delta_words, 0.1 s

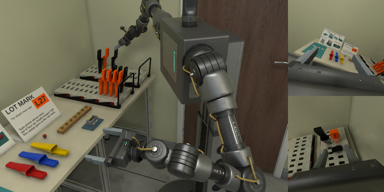R -234 623 1921, -69 65 30, 40 0 92, 53. L -172 536 652, -93 7 37, 35 -16 92, 110. Base. Camera 871, -2 49 87, 100 4 0

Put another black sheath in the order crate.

R left 9 down 20 away 5 L right 0 B500500500
